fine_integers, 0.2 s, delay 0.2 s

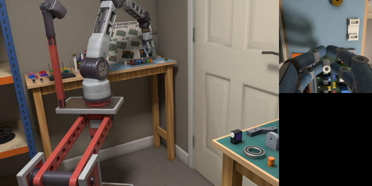R 887 -233 926, 9 -12 -99, -82 -57 0, 0, tips 18 -5 146, 18 8 146, -18 15 146, -18 -12 147. Base. Camera -1072 -509 1272, 93 18 -32, 17 -98 -6
88653,-23311,92579,27189,-14250,2029,0,1832,-499,14574,1842,801,14611,-1842,1516,14644,-1842,-1185,14679,0,0,0

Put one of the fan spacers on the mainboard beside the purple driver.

88674,-23314,89869,27190,-14247,2032,48,1832,-204,14494,1842,490,14502,-1842,876,14447,-1842,-489,14405,6,2,0
